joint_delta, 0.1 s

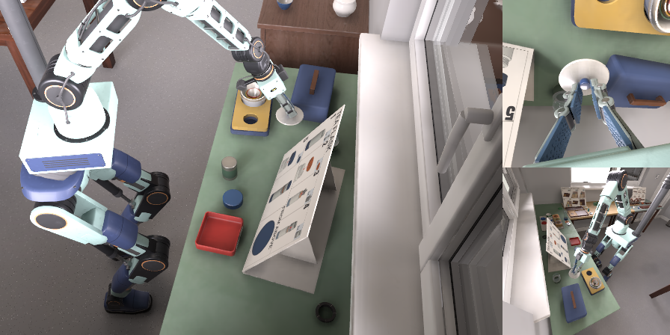R joints 7 37 20 109 -55 13 48, 622 88 113, 46 7 -89, -16 99 -1, 17. Torso joints 307. Base. Camera 400 -955 1152, 6 62 -78, 99 -10 0

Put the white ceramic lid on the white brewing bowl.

R510463551533508517479483 B500500500
